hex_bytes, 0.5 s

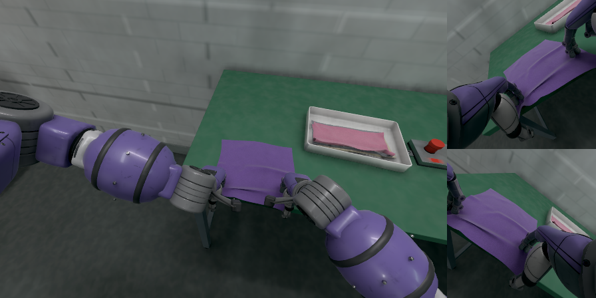R 172 524 249, -2 100 -5, 21 6 98, 61, tips 15 9 125, 24 85 125, 6 86 125, -10 40 66. L -21 525 268, -1 100 -5, -21 -5 -98, 60, tips 15 -9 125, 24 -87 125, 6 -82 125, -10 -40 66. Base. Head 12 50. Camera 541, 0 77 64, 100 0 0

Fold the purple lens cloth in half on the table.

7F779F7B35EB8057FD52B8008008008008008008008218008008008008127EB7ADA1C8017EF5277FE8177FF7F97C07FD8098027FC800800800800800800800800
